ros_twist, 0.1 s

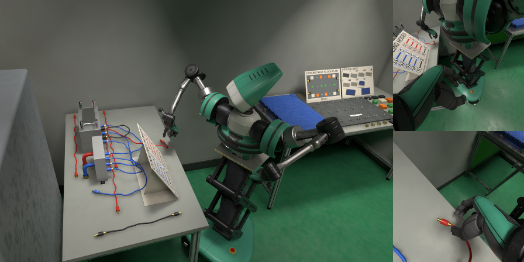R 98 -518 927, 21 -35 -91, -96 9 -26, 29, tips 15 25 124, 24 69 125, 6 68 125, -10 40 66, -21 39 59. L 253 291 1143, -35 20 -92, 32 94 9, 29, tips 15 -25 124, 24 -69 125, 7 -68 125, -10 -40 66, -21 -39 60. Base. Camera 1270 645 2093, -65 -51 -56, -65 76 8

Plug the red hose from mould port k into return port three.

right_twist: {linear: {x: 0.015, y: -0.049, z: -0.052}, angular: {x: 0.04, y: 0.55, z: 0.05}}
right_gripper: {position: 0.029}
right_thumb: {thumb_x: 0.000, thumb_y: 0.000, thumb_z: 0.000}
right_index: {index_x: 0.000, index_y: 0.000, index_z: 0.000}
right_middle: {middle_x: 0.000, middle_y: 0.000, middle_z: 0.000}
right_ring: {ring_x: 0.000, ring_y: 0.000, ring_z: 0.000}
right_little: {little_x: 0.000, little_y: 0.000, little_z: 0.000}
left_twist: {linear: {x: 0.000, y: 0.000, z: 0.000}, angular: {x: 0.00, y: 0.00, z: 0.00}}
left_gripper: {position: 0.029}
left_thumb: {thumb_x: 0.000, thumb_y: 0.000, thumb_z: 0.000}
left_index: {index_x: 0.000, index_y: 0.000, index_z: 0.000}
left_middle: {middle_x: 0.000, middle_y: 0.000, middle_z: 0.000}
left_ring: {ring_x: 0.000, ring_y: 0.000, ring_z: 0.000}
left_little: {little_x: 0.000, little_y: 0.000, little_z: 0.000}
cmd_vel: {linear: {x: 0.000, y: 0.000}, angular: {z: 0.00}}
